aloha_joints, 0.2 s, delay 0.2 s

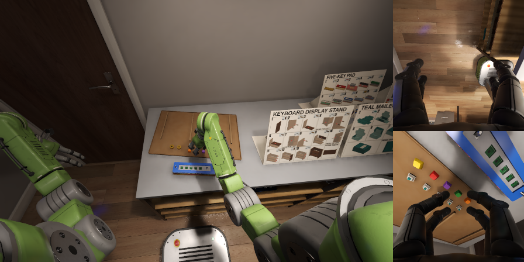R joints -15 -3 40 77 137 130 26, 526 -60 76, 16 11 -98, -55 83 0, 32, tips 19 -24 147, 18 24 147, -18 24 147, -18 -24 147. L joints 43 21 38 59 105 165 152, 455 547 159, 0 0 -100, 0 -100 0, 126, tips 18 74 147, 18 -74 147, -18 -74 147, -18 74 147. Torso joints 724. Base. Head -6 52. Camera 108 -5 763, 61 -6 -79, -10 -100 0
[0.751, 0.375, 0.668, 1.021, 1.833, 2.875, 2.652, 1.00, 0.018, 0.074, 0.147, 0.018, -0.074, 0.147, -0.018, -0.074, 0.147, -0.018, 0.074, 0.147, -0.264, -0.046, 0.702, 1.339, 2.390, 2.266, 0.453, 0.25, 0.019, -0.024, 0.147, 0.018, 0.024, 0.147, -0.018, 0.024, 0.147, -0.018, -0.024, 0.147, 0.724, 0.000, 0.000, 0.000, -0.096, 0.909]

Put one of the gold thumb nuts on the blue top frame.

[0.751, 0.374, 0.671, 1.020, 1.832, 2.876, 2.651, 1.00, 0.018, 0.074, 0.147, 0.018, -0.074, 0.147, -0.018, -0.074, 0.147, -0.018, 0.074, 0.147, -0.431, 0.212, 0.503, 1.200, 2.557, 1.969, 0.745, 0.25, 0.019, -0.024, 0.147, 0.018, 0.024, 0.147, -0.018, 0.024, 0.147, -0.018, -0.024, 0.147, 0.724, 0.000, 0.000, 0.000, -0.097, 0.908]
